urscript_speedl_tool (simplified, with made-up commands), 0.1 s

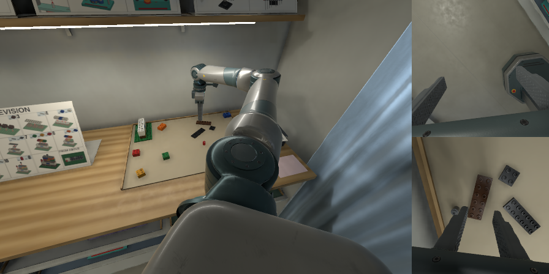R -32 511 775, 0 100 0, -3 0 -100, 46. L -569 153 -417, 0 100 0, 30 0 95, 128. Base. Head -72 41. Camera 579, 0 66 75, 100 0 0

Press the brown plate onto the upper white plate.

right: speedl(in_tool([0.022, -0.011, 0.015, -0.03, 0.01, 0.09]), a=5)
right: rq_move(163)
left: speedl(in_tool([0.000, 0.000, 0.000, 0.00, 0.00, 0.00]), a=5)
left: rq_move(0)
set_base([0.000, 0.000, 0.00])
set_head([0.00, 0.00])
